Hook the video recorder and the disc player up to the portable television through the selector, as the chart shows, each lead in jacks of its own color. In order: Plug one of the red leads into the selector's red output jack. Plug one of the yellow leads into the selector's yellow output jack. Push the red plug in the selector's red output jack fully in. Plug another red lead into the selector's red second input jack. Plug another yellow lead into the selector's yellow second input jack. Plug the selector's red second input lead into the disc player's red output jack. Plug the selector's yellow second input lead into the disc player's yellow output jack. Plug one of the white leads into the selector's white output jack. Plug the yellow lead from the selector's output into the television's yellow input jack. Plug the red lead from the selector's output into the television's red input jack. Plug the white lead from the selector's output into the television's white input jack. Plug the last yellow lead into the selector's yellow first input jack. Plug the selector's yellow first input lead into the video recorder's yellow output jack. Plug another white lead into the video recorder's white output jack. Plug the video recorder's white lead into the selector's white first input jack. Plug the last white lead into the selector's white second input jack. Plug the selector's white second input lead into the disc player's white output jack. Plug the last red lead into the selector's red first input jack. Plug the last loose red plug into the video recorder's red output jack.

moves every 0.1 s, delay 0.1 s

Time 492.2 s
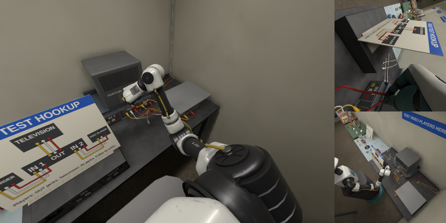C546 R453603362465584541425501434000t515543625i517552626m507545563r490543556l478542551e518615314 E462545

R503500493
R503501493
R503501494
R503501494
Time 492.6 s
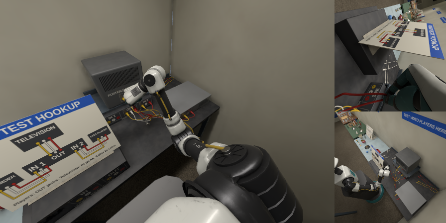C546 R454604361465584541425501434000t515543625i517552626m507545563r490543556l478542551e520615314 E462545

R503501494
R502501494
R502501493
R502501493
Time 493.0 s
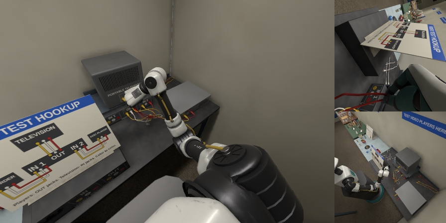C546 R455605359465584541425501434000t515543625i517552626m507545563r490543556l478542551e522617312 E462545

R503500493
R503500494
R503500494
R502501494
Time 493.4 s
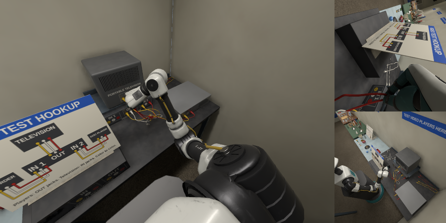C546 R456606357465584541425501434000t515543625i517552626m507545563r490543556l478542551e524618311 E462545

R502501493
R502500493
R502500493
R503500494
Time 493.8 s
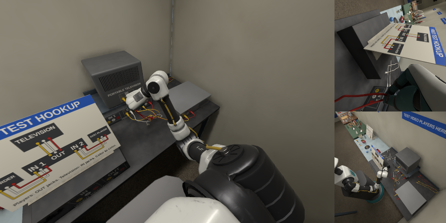C546 R457607355465584541425501434000t515543625i517552626m507545563r490543556l478542551e525619310 E462545

R503501494
R503500494
R501500495
hold
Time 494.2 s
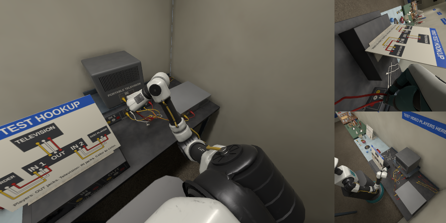C546 R458607353465584541425501434000t515543625i517552626m507545563r490543556l478542551e528620309 E462545

hold
hold
hold
hold
R500499499
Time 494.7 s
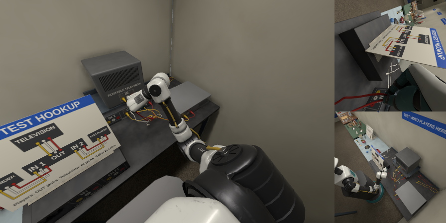C546 R458608353465584541425501434000t515543625i517552626m507545563r490543556l478542551e528620309 E462545

hold
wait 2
R499499498
R497500498
R495501497
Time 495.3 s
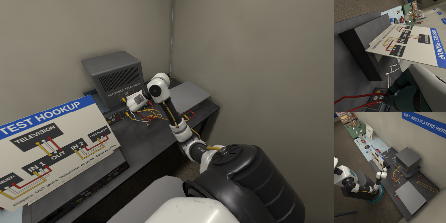C546 R458608353465584541425501434000t515543625i517552626m507545563r490543556l478542551e528620309 E462545

R494501497
R494501497
R494501498
R494502498
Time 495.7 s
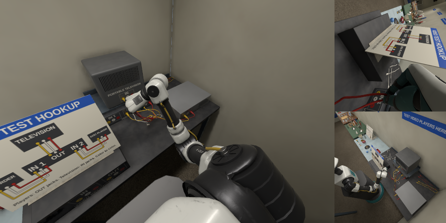C546 R456609352465584541425501434000t515543625i517552626m507545563r490543556l478542551e525621307 E462545

R495502498
R495502497
R494501497
R494501497
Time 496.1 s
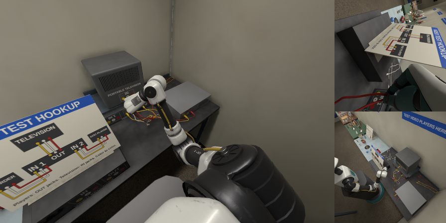C546 R454610352465584541425501434000t515543625i517552626m507545563r490543556l478542551e521622305 E462545

R494501497
R494502497
R495503497
R496503497
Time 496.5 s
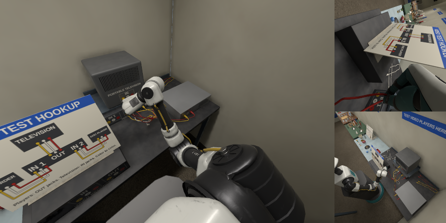C546 R452612352465584541425501434000t515543625i517552626m507545563r490543556l478542551e518623303 E462545

R497503497500500500500
R497503497
R497503496500499500500
R497503496
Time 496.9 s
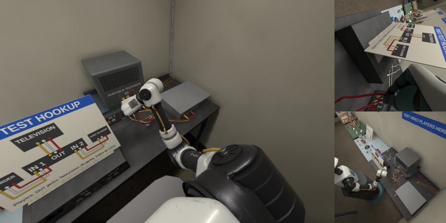C546 R451614351465584541425501434000t515543625i517552626m507545563r490543556l478542551e516623301 E462545

R499504496500499500500
R501504496500499500500
R502504496
R502504496500499500500
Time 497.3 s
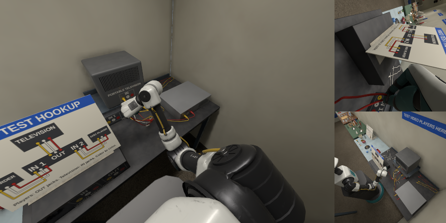C546 R450616350464584540426501433000t515543625i517552626m507545563r490543556l478542551e516624300 E462545

R502504496
R502504496500499500500
R502504497
R502503497500499500500
